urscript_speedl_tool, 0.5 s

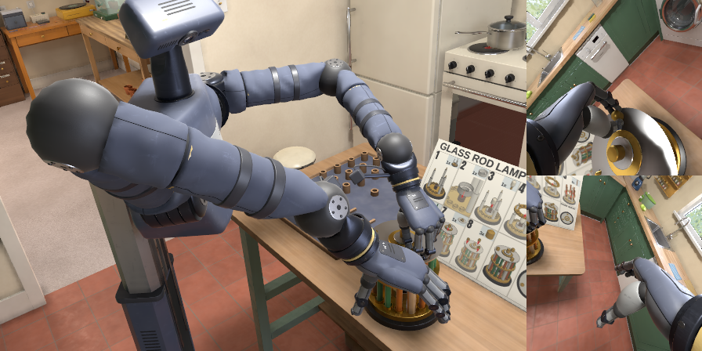R 141 552 541, 0 100 0, 100 0 -3, 96, tips 15 -12 123, 21 106 124, 4 106 125, -13 107 122, -28 104 102. L 248 687 824, 0 100 -1, -34 1 94, 13, tips 15 -30 124, 24 -58 125, 6 -59 125, -10 -43 56, -22 -42 51. Base. Camera 892, -5 49 87, 99 11 0

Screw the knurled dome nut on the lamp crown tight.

speedl(in_tool([0.000, 0.000, 0.000, 0.00, 0.00, 0.00]), a=5) # right
rq_move(0) # right
set_thumb([0.000, 0.000, 0.000]) # right
set_index([0.000, 0.000, 0.000]) # right
set_middle([0.000, 0.000, 0.000]) # right
set_ring([0.000, 0.000, 0.000]) # right
set_little([0.000, 0.000, 0.000]) # right
speedl(in_tool([0.000, 0.000, 0.000, 0.00, 0.00, 0.00]), a=5) # left
rq_move(188) # left
set_thumb([0.002, 0.046, 0.010]) # left
set_index([0.002, -0.031, 0.005]) # left
set_middle([0.001, -0.032, 0.008]) # left
set_ring([0.000, 0.002, 0.004]) # left
set_little([0.000, 0.000, 0.000]) # left
set_base([0.000, 0.000, 0.000])
